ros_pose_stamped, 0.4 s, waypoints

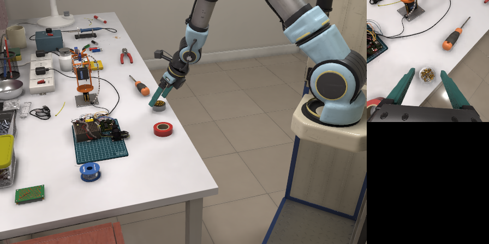R 62 -708 40, -3 -52 -85, -100 6 0, 68. Camera 1126 -53 685, -76 -40 -51, -47 89 0
pose: {position: {x: 0.0621, y: -0.7082, z: 0.0396}, orientation: {x: 0.659, y: -0.701, z: 0.186, w: 0.199}}
gripper: {position: 0.0680}

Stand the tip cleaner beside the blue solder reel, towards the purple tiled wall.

pose: {position: {x: 0.0626, y: -0.7077, z: 0.0223}, orientation: {x: 0.659, y: -0.701, z: 0.186, w: 0.199}}
